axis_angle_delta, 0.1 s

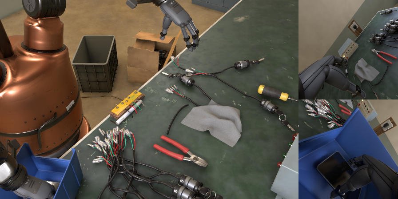R 444 -251 26, -16 -8 -98, 88 45 -18, 81, tips 13 -11 103, 18 89 104, 3 89 106, -11 90 102. L 530 241 281, 0 0 -100, -100 0 0, 81, tips 13 10 103, 18 -89 104, 3 -89 105, -11 -90 102. Camera 933 -371 755, -47 55 -69, 79 61 -5

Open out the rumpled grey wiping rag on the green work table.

right position: 0.0 0.0 0.2; thumb: 0.0 0.0 0.0; index: 0.0 0.1 0.0; middle: 0.0 0.0 0.0; ring: 0.0 0.0 0.0
left position: 0.0 0.0 0.0
